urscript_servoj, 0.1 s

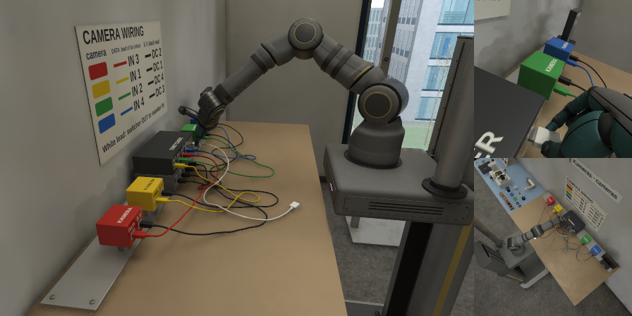R joints 29 52 34 89 92 -57 -25, 598 -143 91, 44 -3 -90, -8 -100 -1, 0, tips 8 35 102, 13 57 105, 5 38 52. Torso joints 592. Base. Camera 312 860 495, 13 -90 -41, -99 -14 1
servoj([0.4994, 0.9042, 0.5873, 1.5484, 1.5975, -1.0021, -0.4412])
rq_move(254)
set_thumb([0.008, 0.035, 0.102])
set_index([0.013, 0.057, 0.105])
set_middle([0.005, 0.038, 0.052])
set_torso([0.592])
set_base([0.000, 0.000, 0.0000])

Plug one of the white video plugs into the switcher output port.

servoj([0.4812, 0.9328, 0.5871, 1.4990, 1.6016, -1.0101, -0.4613])
rq_move(255)
set_thumb([0.019, 0.055, 0.092])
set_index([0.017, 0.032, 0.094])
set_base([0.000, 0.000, 0.0002])
